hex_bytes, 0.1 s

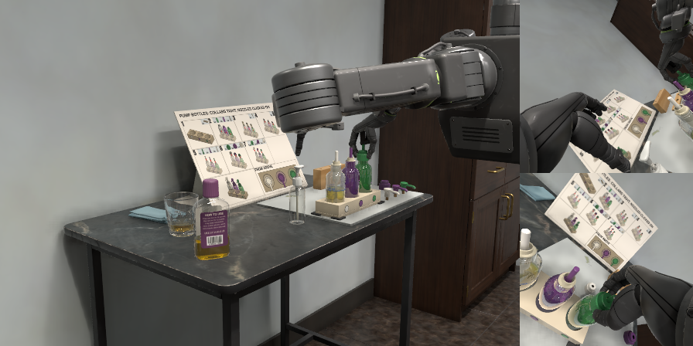R 282 250 1458, 0 100 0, -70 0 71, 25, tips 13 21 104, 20 58 105, 5 59 105, -8 34 53, -18 33 48. L 84 176 1283, -7 77 64, 9 64 -76, 80, tips 13 7 104, 18 -86 105, 3 -85 106, -11 -86 103, -24 -86 87. Base. Camera 397, 0 20 98, 100 1 0

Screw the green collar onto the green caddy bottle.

7FC8047F880A7F45B3E0E7F67BE83D80580C80D80080C8178008007F08008087ED800800800800800800027800800800800800800800800800800800800800800800800800800
